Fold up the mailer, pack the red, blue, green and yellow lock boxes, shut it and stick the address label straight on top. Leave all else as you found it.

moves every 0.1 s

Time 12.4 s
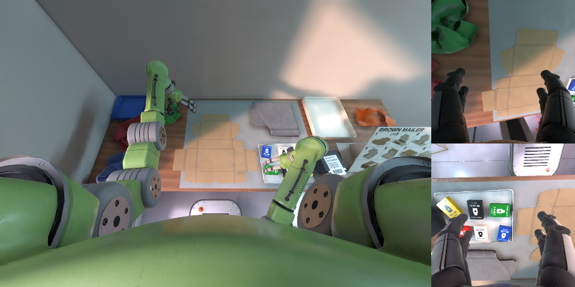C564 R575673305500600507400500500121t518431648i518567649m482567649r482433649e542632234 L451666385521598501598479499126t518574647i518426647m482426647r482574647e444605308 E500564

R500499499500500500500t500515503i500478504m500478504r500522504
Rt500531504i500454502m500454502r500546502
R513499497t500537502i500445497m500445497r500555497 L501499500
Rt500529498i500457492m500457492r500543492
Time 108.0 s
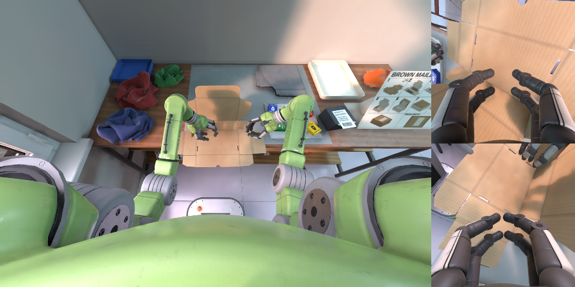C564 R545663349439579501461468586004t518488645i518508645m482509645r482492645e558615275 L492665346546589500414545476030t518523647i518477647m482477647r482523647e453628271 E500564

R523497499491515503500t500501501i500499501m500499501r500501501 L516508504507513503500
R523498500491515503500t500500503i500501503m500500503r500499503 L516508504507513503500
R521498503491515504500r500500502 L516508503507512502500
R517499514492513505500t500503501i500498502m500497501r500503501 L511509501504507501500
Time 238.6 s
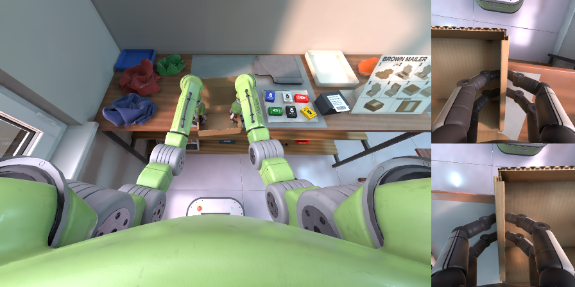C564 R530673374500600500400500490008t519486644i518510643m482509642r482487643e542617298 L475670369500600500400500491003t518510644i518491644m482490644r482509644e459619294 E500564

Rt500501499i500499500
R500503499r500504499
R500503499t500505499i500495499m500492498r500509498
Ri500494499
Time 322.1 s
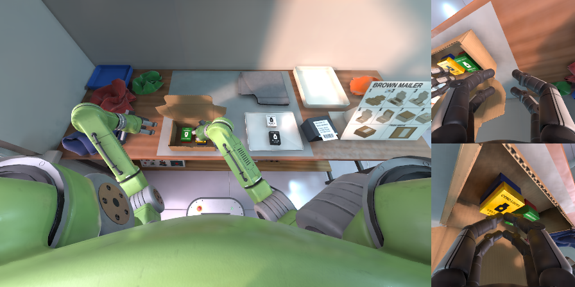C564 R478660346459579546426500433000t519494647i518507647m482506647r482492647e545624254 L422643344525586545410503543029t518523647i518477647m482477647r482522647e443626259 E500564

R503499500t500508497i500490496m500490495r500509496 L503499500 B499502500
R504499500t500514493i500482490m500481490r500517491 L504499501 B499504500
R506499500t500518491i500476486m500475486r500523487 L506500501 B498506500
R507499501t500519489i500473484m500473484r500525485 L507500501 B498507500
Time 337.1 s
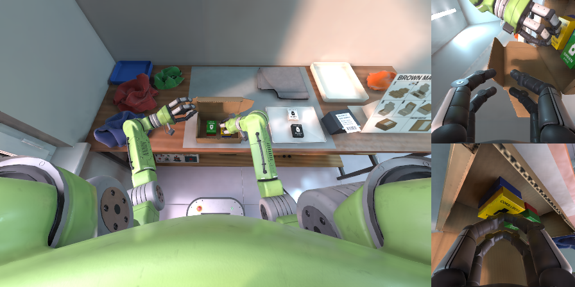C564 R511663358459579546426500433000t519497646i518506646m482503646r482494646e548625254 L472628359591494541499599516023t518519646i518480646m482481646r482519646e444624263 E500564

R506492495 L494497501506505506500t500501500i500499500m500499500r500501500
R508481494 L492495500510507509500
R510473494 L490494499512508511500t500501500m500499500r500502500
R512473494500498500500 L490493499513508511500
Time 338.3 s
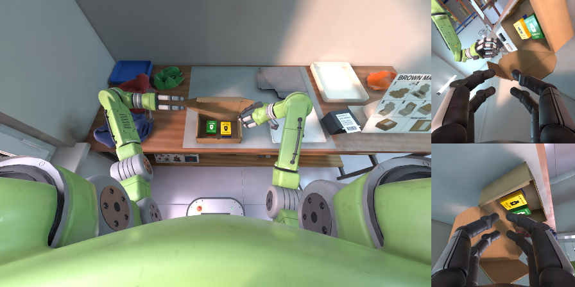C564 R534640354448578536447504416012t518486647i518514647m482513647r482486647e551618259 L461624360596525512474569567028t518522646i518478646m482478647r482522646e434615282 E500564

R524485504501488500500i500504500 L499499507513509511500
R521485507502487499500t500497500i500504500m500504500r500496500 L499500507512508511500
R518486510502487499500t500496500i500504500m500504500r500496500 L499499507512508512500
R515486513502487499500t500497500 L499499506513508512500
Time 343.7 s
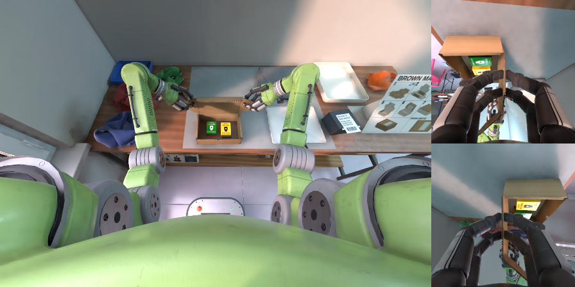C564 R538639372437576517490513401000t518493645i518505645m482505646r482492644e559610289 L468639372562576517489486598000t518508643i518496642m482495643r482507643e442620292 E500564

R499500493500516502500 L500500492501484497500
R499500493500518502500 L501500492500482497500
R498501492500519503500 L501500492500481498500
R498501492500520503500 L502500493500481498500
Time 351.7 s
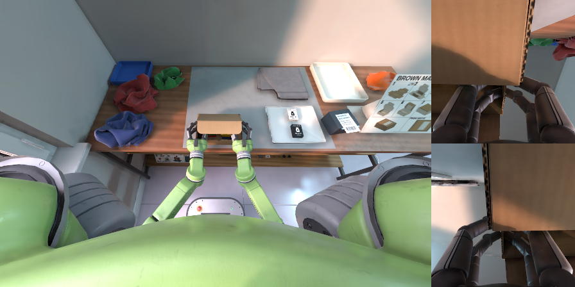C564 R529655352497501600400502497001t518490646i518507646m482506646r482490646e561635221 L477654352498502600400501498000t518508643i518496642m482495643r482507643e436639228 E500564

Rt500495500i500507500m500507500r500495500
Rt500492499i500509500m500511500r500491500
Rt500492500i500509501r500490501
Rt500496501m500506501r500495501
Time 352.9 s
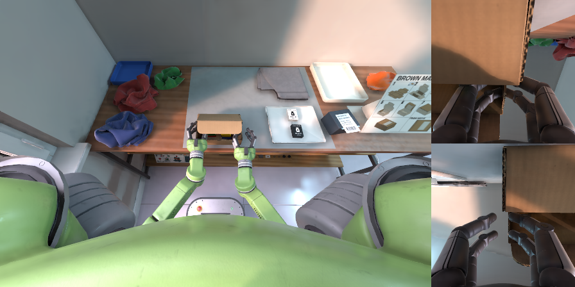C564 R533654340507502600400502507020t518482647i518517646m482518647r482482646e568632216 L478654352498502600400501498000t518508643i518496642m482495643r482507643e436639228 E500564

R531499494500516500500i500501500m500501500
R532495508498512497500
R529489517494506493500t500499500i500502500r500499500
R521484523491499491500m500501500
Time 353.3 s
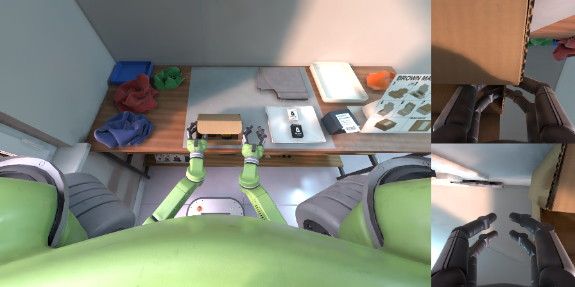C564 R546651344520507598402510519021t518481647i518519646m482518647r482482646e565631215 L477654352498502600400501498000t518508643i518496642m482495643r482507643e435639227 E500564

R513482525490493490500m500501500r500498500 Li500528482m500533476r500466475
R508482523490491490500
R507483522491491491500r500499500
R506484519492491492500t500499500i500501500m500501500r500499500e481468515 Le500501500
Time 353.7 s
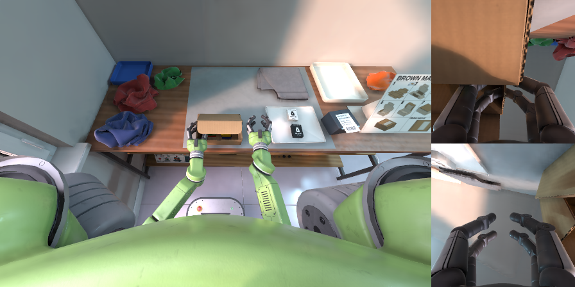C564 R550645354510518598403525505023t518481647i518519646m482519647r482480647e553625217 L478654352498502600400501498000t518508643i518496642m482495643r482507643e435639227 E500564

R504485514493492492500e486471513 Le500502500
R502486510493492492500m500501500
R497488505491491491500t500499500m500501500
R491488499490490490500i500501500m500501500r500499500
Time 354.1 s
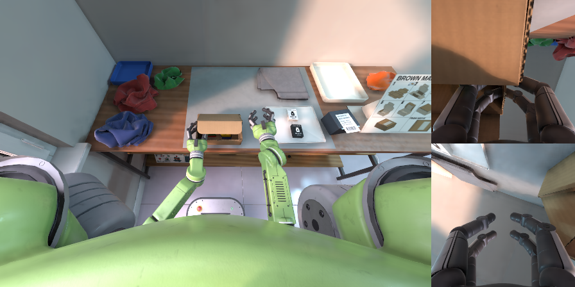C564 R550640357501528596407536491025t518480647i518520646m482520647r482480647e549617221 L478654352498502600400501498000t518508643i518496642m482495643r482507643e435639227 E500564

R488489495489489489500
R488490494489488489500t500499500m500501500r500499500e498503503
R488490494489488490500i500501500
R488490494489489490500t500499500m500501500r500499500
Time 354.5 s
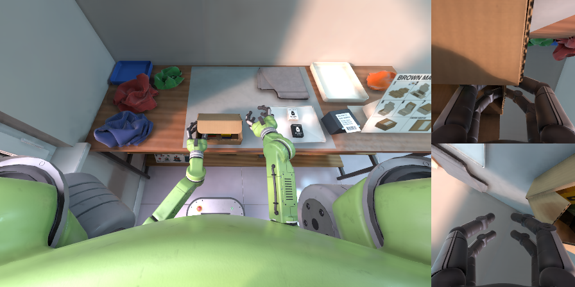C564 R545635354492543590417547470027t518479647i518521646m482521647r482479647e548616222 L478654352498502600400501498000t518508643i518496642m482495643r482507643e435639227 E500564

R489490494489489489500
R489491494489489489500t500499500i500501500m500501500r500499500
R489490494489489490500r500499500
R488490494489489490500t500499500i500501500m500501500
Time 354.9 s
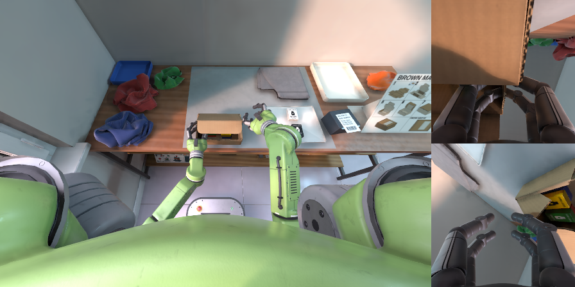C564 R540631351486558580431553450029t518478647i518522646m482522647r482478647e549615227 L478654352498502600400501498000t518508643i518496642m482495643r482507643e435639227 E500564

R487491494489489489500t500499500i500501500m500501500r500499500
R486493494489490489500
R484496494489490490500t500499500i500502500m500502500r500499500
R481499495489489490500i500501500
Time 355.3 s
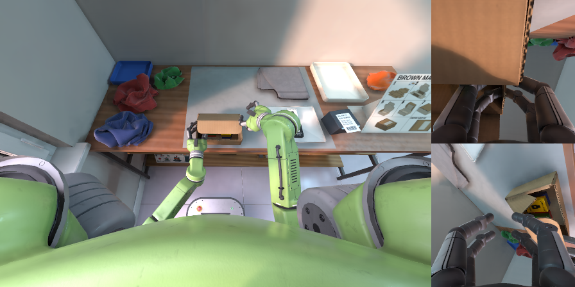C564 R534629349485572568448553433031t518477647i518523646m482523647r482477647e550611234 L478654352498502600400501498000t518508643i518496642m482495643r482507643e435639227 E500564

R479502496489489489500t500498500i500502500r500498500
R478502497489489489500t500499500i500501500r500499500
R478502497489490490500t500498500i500502500m500501500r500498500
R478502497489489490500t500499500i500501500
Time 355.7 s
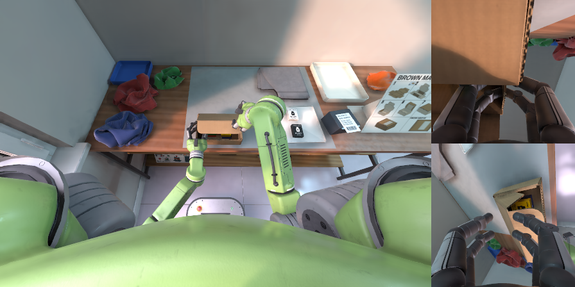C564 R525631347488583554468548418034t518475647i518525646m482525647r482475647e550609244 L478654352498502600400501498000t518508643i518496642m482495643r482507643e435639227 E500564

R477502497490489490500t500498500i500502500m500502500r500498500
R477502496490489490500t500499500i500501500r500499500
R478502495489490489500t500498500i500502500m500502500r500498500
R478503496489490489500t500499500i500501500r500499500
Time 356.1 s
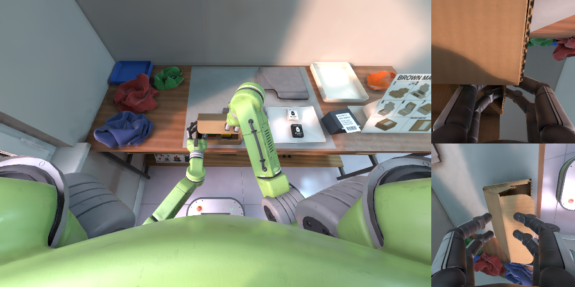C564 R515632345495592539488538408038t518473647i518527647m482526647r482474647e546608255 L478654352498502600400501498000t518508643i518496642m482495643r482507643e435639227 E500564

R479505498488491491500t500499500i500501500r500499500
R481507499486492494500r500499500
R485509500485495497500
R490510502486498499500
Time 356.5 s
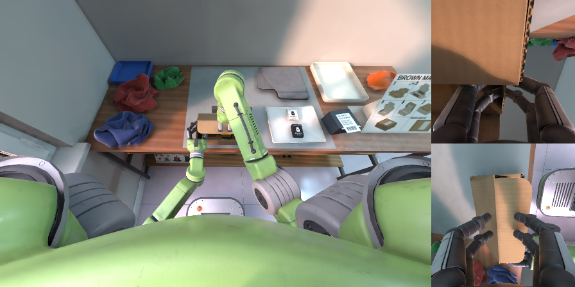C564 R508635344500598520500520402039t518473647i518527647m482527647r482473647e540604267 L478654352498502600400501498000t518508643i518496642m482495643r482507643e435639227 E500564

R495509502489500500500
R497506501492500500500
R498504500m500501500
R499502500499500500500
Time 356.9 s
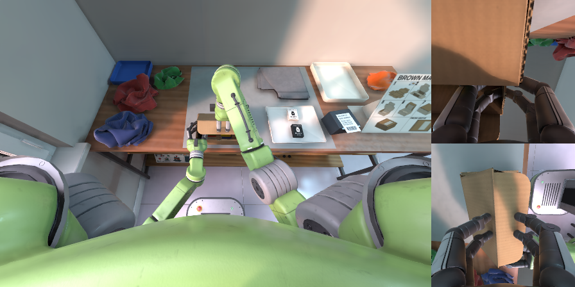C564 R507638344500599510500510401039t518473647i518527647m482527647r482473647e538601272 L478654352498502600400501498000t518508643i518496642m482495643r482507643e435639227 E500564

Rm500501499
hold
Lt500480488i499525485m499530479r499469478
R500499499 Lt500490495i500512494m500515492r500484491
Rm500500501 Lt500501500i500501500m500501500r500499500
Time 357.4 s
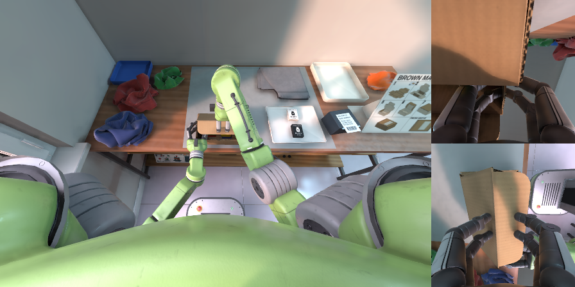C564 R507638344500599510500510401039t518473647i518527646m482528646r482473647e537601273 L478654352498502600400501498000t518508643i518496642m482494643r482507643e435639227 E500564

Li500499500m500499500r500501500
Lt500501500i500499500m500499500r500501500
Ri500501500 Lt500501500i500498500m500499500r500501500
hold
Lt500501499r500500499
Lt500500499m500500499
hold
Rm500499499 Lt500499500
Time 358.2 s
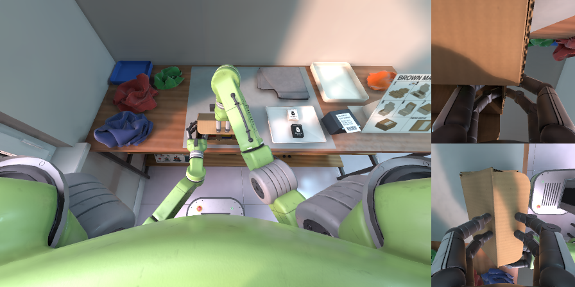C564 R507638344500599510500510401039t518473647i518528646m482528647r482473647e537601273 L478654352498502600400501498003t518512643i518493643m482492643r482510643e436639227 E500564

L500499492
L499499483500499500500
Ri500499500 L493499474500496500500
L484499469500492500500
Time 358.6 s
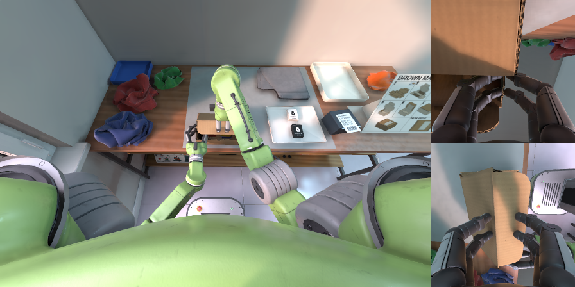C564 R507638344500600510500510400040t518473647i518528646m482527646r482473647e537601272 L476654346496502600400501496003t518511643i518492643m482491643r482510643e431638225 E500564

Rm500501501 L472500476500487500500t500499500m500501500
L461499490500484500500t500501501i500497500m500498501r500502501
L464497507495487499500t500505502i500493502m500493502r500506502
L474494519488493498500t500506503i500492503m500493503r500507503
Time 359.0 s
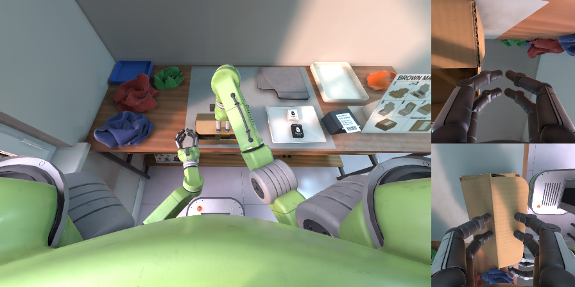C564 R507638345500599510500510401039t518473647i518527646m482527647r482473647e538601273 L464654340480504598402501480004t518511643i518491643m482490643r482510643e429636222 E500564

L485490525484499496500t500507503i500491503m500492503r500508503
L492488527483503495500r500505502
L495488527483505495500t500505501i500494501m500494501r500505501
L495488527483505495500t500501500i500498501m500498501r500502501
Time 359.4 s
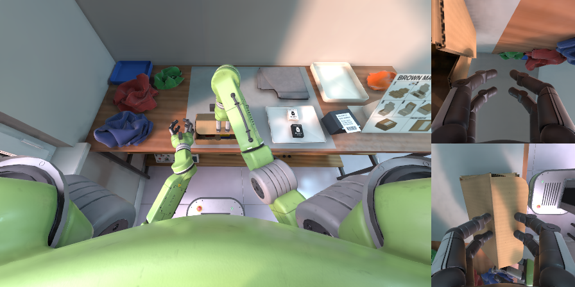C564 R507638344500599510500510401039t518473647i518527646m482527647r482473647e537601273 L458650352481530594402502479021t518519647i518482646m482482646r482519646e439637223 E500564

L496490527482506495500t500504500i500496500m500496500r500504500
L497490528482506495500t500501500i500499500m500499500r500501500
L501492526482506495500t500504500i500496500m500496500r500504500
L505493524482506495500t500501500i500499500m500499500r500501500
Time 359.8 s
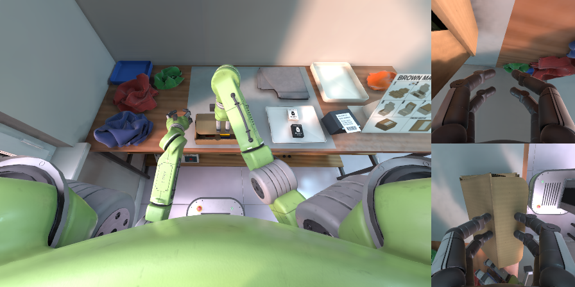C564 R507638344500599510500510401039t518473647i518527646m482527647r482473647e537601273 L456647364491553584401505486027t518522647i518479646m482479647r482521646e448638239 E500564

L508496522482506495500t500504500i500495500m500496500r500504500
L512498520482506495500t500501500i500499500m500499500r500501500
L514499519481505495500t500504500i500495500m500495500r500505500
L515500519481505495500t500501500i500499500m500499500r500501500
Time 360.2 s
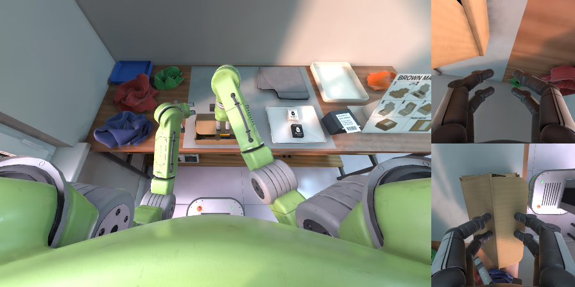C564 R507638344500599510500510401039t518473647i518527646m482528647r482473647e538601272 L461647372502573568401509493033t518525647i518476647m482476647r482524646e452635260 E500564

L515500519482505495500t500505500i500495500m500495500r500505500
L515500518482505495500t500501500i500499500m500499500r500501500
L514499518482505495500t500505500i500495500m500495500r500505500
L514500518482506495500t500501500i500499500m500499500r500501500
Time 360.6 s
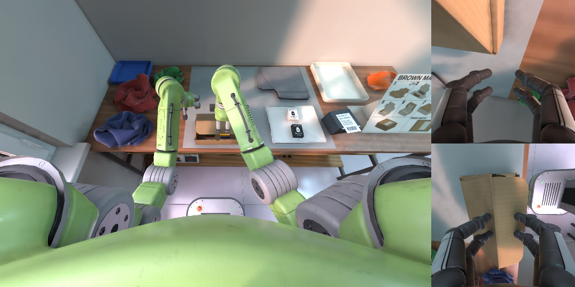C564 R507638344500599510500510401039t518473647i518527646m482528647r482473647e537601272 L467648380512588547401515497040t518528647i518472647m482472647r482528646e453626281 E500564

Rm500500499 L518501518483506495500t500505500i500495500m500495500r500505500
L524503517483505495500t500501500i500499500m500499500r500501500
L534507512485504495500t500505500i500495500m500495500r500505500
L543510507487504496500t500501500i500499500m500499500r500501500
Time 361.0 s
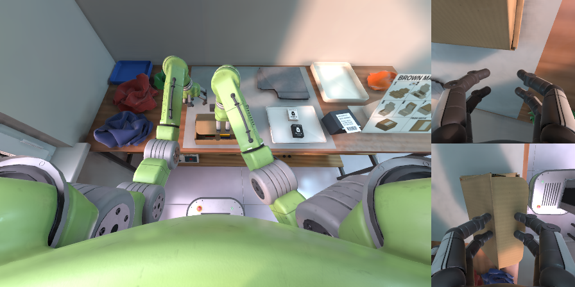C564 R507638344500599510500510401039t518473647i518527646m482527646r482473647e538601272 L478649386521595523402522500047t518532647i518469647m482469647r482531647e456614299 E500564

Rm500500501 L549514502490503497500t500504500i500495500m500495500r500505500
L549515499492502498500
L540519497495502498500
L528522495497501499500
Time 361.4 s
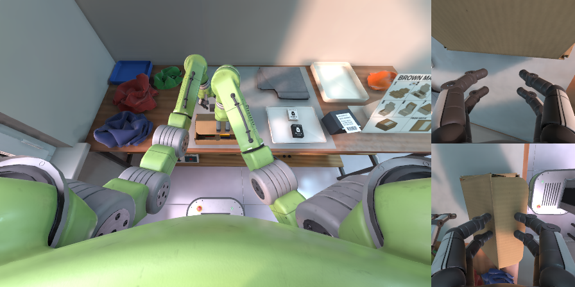C564 R507638344500599510500510401039t518473647i518527646m482528647r482473647e537601272 L497656387525596509403525501054t518535647i518465647m482465647r482535646e464608306 E500564

L516523494499500499500
L509520494
L503513496
L501505498
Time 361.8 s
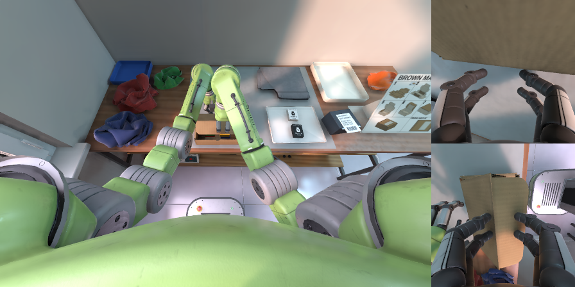C564 R507638344500599510500510401039t518473647i518527646m482527647r482473647e537601272 L502664385526596508403526500055t518535647i518464647m482465647r482536646e466611305 E500564

hold
R500500499
hold
L500499497
L500500495
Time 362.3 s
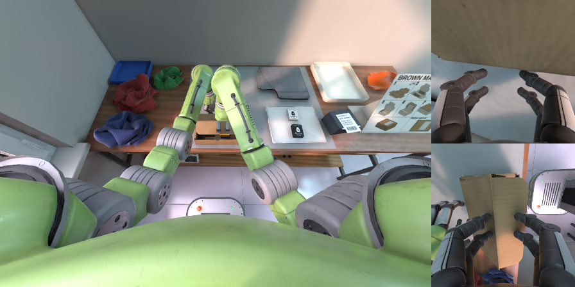C564 R507638344500599510500510401039t518473647i518527646m482527647r482473647e537601272 L502665385526596508403526500055t518535647i518464647m482465647r482536646e465611305 E500564

L500500494
L500499495
L500499496
hold
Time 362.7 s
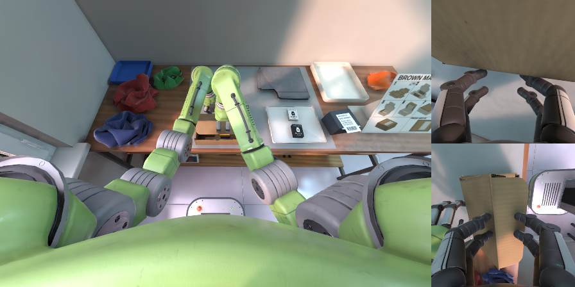C564 R507638344500599510500510401039t518473647i518527646m482527647r482472647e537601272 L502665383526596509403526500055t518535647i518464647m482465647r482536646e465612303 E500564

hold
R500503498503500500500t500499500i500501500m500501500r500499500
R500505497507500500500
R500506496511500500500
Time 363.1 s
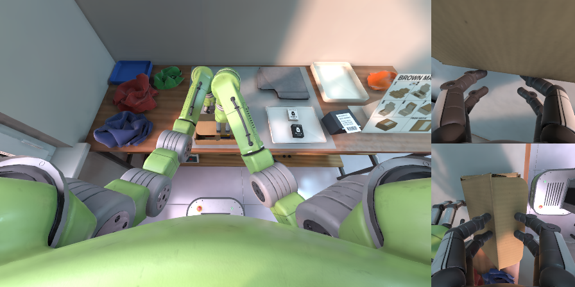C564 R507639344500599514500514401040t518472647i518528646m482528647r482472647e538603269 L502665383526596508403526500055t518535647i518464647m482465647r482536646e465612303 E500564

R500506496514500500500t500501500i500499500m500499500r500502500
R500507496515500500500i500499500r500501500
R500508496515500500500t500502500i500498500r500502500
R500509496516500500500t500505499i500493499m500492499r500508498
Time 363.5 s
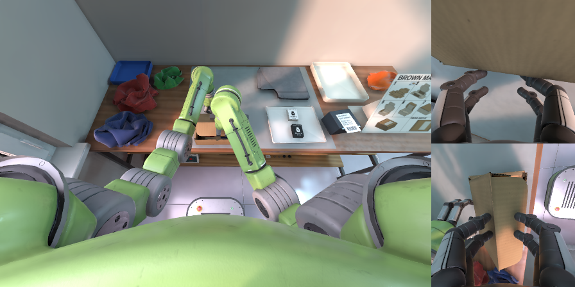C564 R507641343500595531500531405039t518472647i518527646m482527646r482473647e542612260 L502665383526596508403526500055t518536647i518464647m482465647r482536646e465612304 E500564

R500509496517500500500t500506498i500491498m500491498r500509497
R500509496517500500500t500506499i500491498m500490498r500509498
R500509496517500500500t500504499i500495499m500494499r500505499
R501509496516501499500t500499501i500502501m500501501r500499501
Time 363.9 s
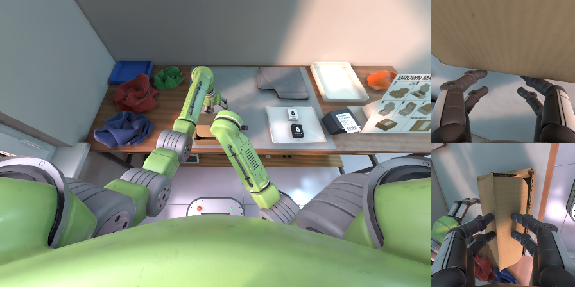C564 R507645342499584555500555416027t518478646i518520645m482521645r482479645e548620249 L502665383526596508403526500055t518536647i518464647m482465647r482536646e465612304 E500564

R501510496516501499500t500497501i500504501m500504501r500497501 Lt500500499
R500510497515500500500
R500509497514499500500t500499500i500502500m500502501r500499500
R500507498511500500500m500501501r500499500
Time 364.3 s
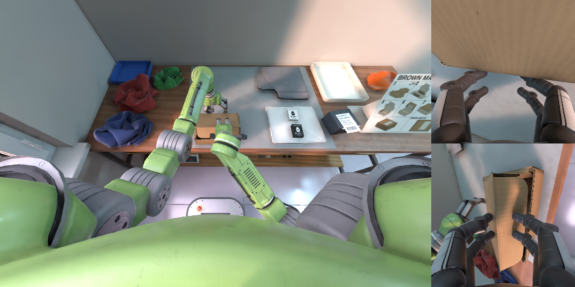C564 R507648341500572569500569428033t518475647i518524646m482524646r482476646e555624241 L502665383526596508403526501055t518536646i518464647m482465647r482536646e465612304 E500564

R499506498508500500500m500501501 Lt501500500
R499504499505500500500
Rm500502501 Lt501500501
hold
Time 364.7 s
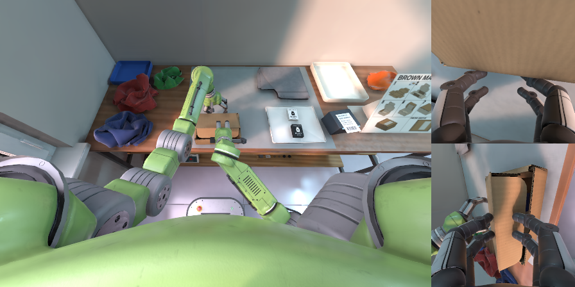C564 R507649341499565576500576435033t518475646i518524646m482524646r482476646e557625238 L502665383526596508403526501055t519536646i518464647m482465647r482536646e465612304 E500564

Rm500502501
R500501500
R500504499503501500500
R500506499506501500500
R500507498507500499500m500502501 Lt499500500
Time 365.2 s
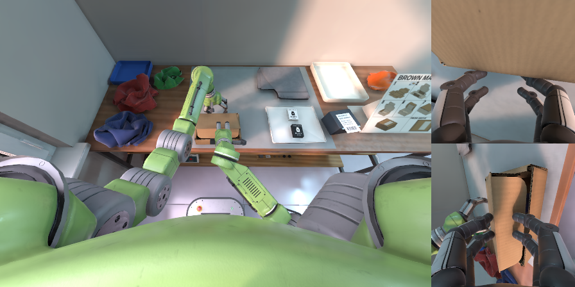C564 R507650341500564577499577436033t518475646i518524646m482525646r482476646e559626237 L502665383526596508403526501056t519536647i518464647m482465647r482536646e465612304 E500564

R500507498507500499500m500502501
R500507498506500500500
R500506498505500500500
R500504499504500500500
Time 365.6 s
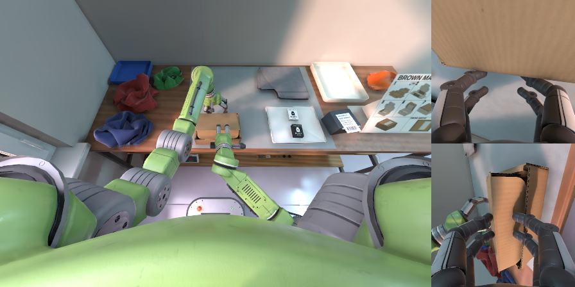C564 R507653340500556583500583444033t518475646i518524646m482526647r482475646e562627235 L502665383526596508403526501056t518536647i518464647m482465647r482536646e465612304 E500564

R500503499 Lt500499499
hold
Lt501499499
hold
Rm500500501 Lt501500500
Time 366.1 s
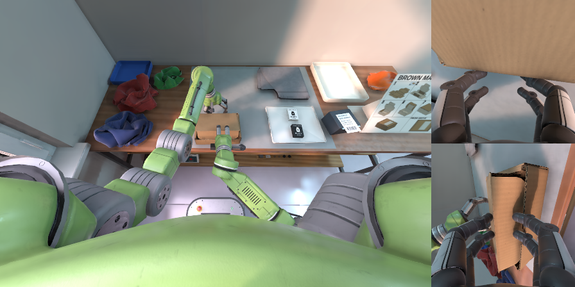C564 R507654340499555584500584445033t518475646i518524646m482526647r482475646e563627235 L502665383526596508403526501055t519535646i518464647m482465647r482536646e465612304 E500564

R500500500499501500500t500498500i500502500m500501500r500499500
R500500501493501500500 Lt500500501
R500499501486500500500t500497500i500503500m500503500r500498500
R500499499482500500500t500497500i500504500m500505500r500496500
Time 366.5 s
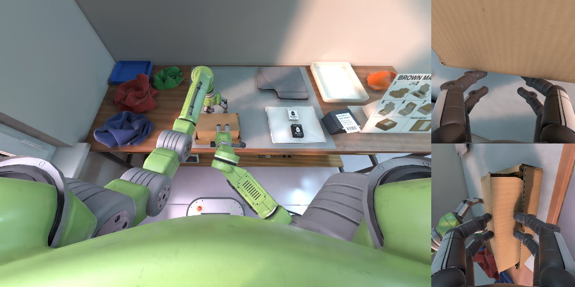C564 R507654339499565576500576435038t518473646i518526646m482527646r482474646e560626236 L502665383526596508403526501055t519536647i518464647m482465647r482536646e465612304 E500564

R499499497483500500500r500497500
R499501496486500500500t500496500i500505500m500505500r500495500
R500504495489500500500t500497500m500502500r500495500
R500508494493500499500t500497500i500504501m500502500r500495500
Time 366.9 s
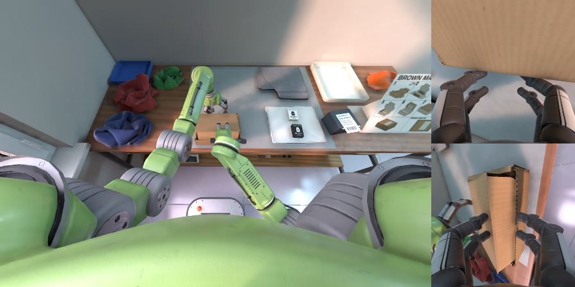C564 R507655338499578563499563422048t518467647i518531646m482532646r482467646e555624241 L502665383526596508403526500055t519535647i518464647m482465647r482536646e465612304 E500564

R500511494t500498500
R500513494499500500500
R500514495t500501500 Lt500501500
R499513497t500505499i500493499m500494499r500506499
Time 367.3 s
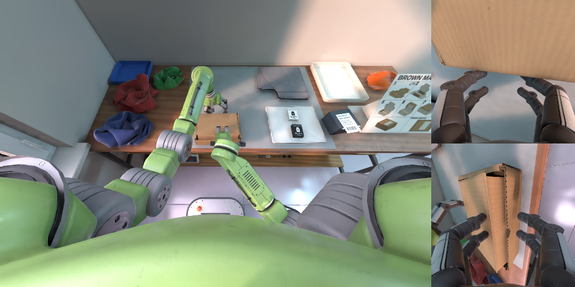C564 R507660336500579562500562421053t518464647i518533647m482532646r482464646e555625240 L502665383526596508403526500055t519536647i518464647m482465647r482536646e465612304 E500564

R499512497t500507499i500490498m500491498r500510499
R499510498t500507499
R500508498t500507499i500493499m500493499r500509499
R500505499t500506500i500495500m500494500r500508499
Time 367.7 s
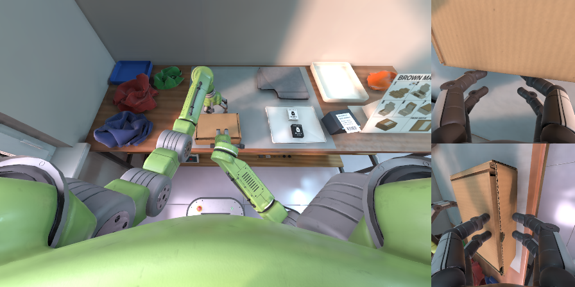C564 R507664335500579562500562421036t518471646i518523645m482523645r482471646e556626239 L502665383526596508403526500056t519536647i518464647m482465647r482536646e465612303 E500564

R500504499i500496500r500508499 Lt499500500
R500502499t500502500i500499500m500498500r500505499
Rt500503500i500499500m500499500r500505500
Rt500502500i500501501m500501501r500504500 Lt500499499
Rt500501500m500502501r500503500
R500500498i500502501r500502500 Lt501499500i500501500
